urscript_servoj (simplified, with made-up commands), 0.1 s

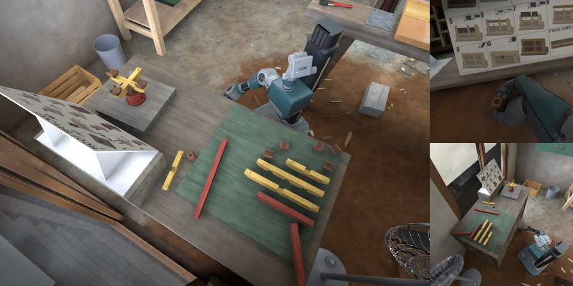R joints 22 35 -45 51 127 -36 -44, 525 -174 20, -10 70 -71, 99 14 0, 29, tips 15 25 124, 24 67 125, 7 69 125, -10 40 62, -21 39 56. Torso joints 104. Base. Camera 878 593 1707, -23 -41 -88, -87 49 0
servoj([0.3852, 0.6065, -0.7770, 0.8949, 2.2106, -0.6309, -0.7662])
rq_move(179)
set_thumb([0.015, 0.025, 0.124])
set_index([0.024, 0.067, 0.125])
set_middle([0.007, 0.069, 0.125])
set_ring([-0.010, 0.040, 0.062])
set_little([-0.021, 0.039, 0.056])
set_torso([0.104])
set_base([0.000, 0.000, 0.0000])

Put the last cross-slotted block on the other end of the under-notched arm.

servoj([0.3911, 0.6698, -0.8424, 0.9905, 2.2248, -0.5730, -0.7094])
rq_move(218)
set_thumb([0.016, 0.035, 0.122])
set_index([0.023, 0.063, 0.124])
set_middle([0.006, 0.064, 0.123])
set_ring([-0.010, 0.040, 0.060])
set_little([-0.020, 0.040, 0.054])
set_base([0.000, 0.000, 0.0002])
